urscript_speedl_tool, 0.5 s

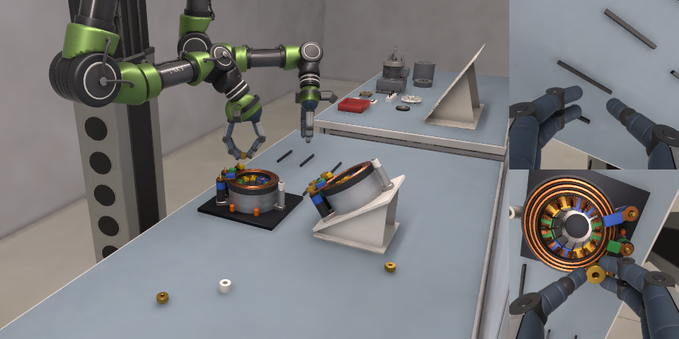R -28 435 1162, 0 100 -2, -100 0 9, 12, tips 0 -15 145, 12 14 146, -12 13 146. L 163 473 1415, 0 100 0, -3 0 -100, 26, tips 0 22 146, 12 -21 147, -12 -21 147. Base. Camera 1365, 0 38 92, 100 0 0

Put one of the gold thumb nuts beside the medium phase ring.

speedl(in_tool([-0.025, 0.012, 0.022, 0.01, 0.00, -0.14]), a=5) # right
rq_move(255) # right
set_thumb([0.000, 0.000, 0.000]) # right
set_index([0.000, 0.000, 0.000]) # right
set_middle([0.000, 0.000, 0.000]) # right
speedl(in_tool([0.000, 0.000, 0.000, 0.00, 0.00, 0.00]), a=5) # left
rq_move(203) # left
set_thumb([0.000, 0.000, 0.000]) # left
set_index([0.000, 0.000, 0.000]) # left
set_middle([0.000, 0.000, 0.000]) # left
set_base([0.000, 0.000, 0.000])
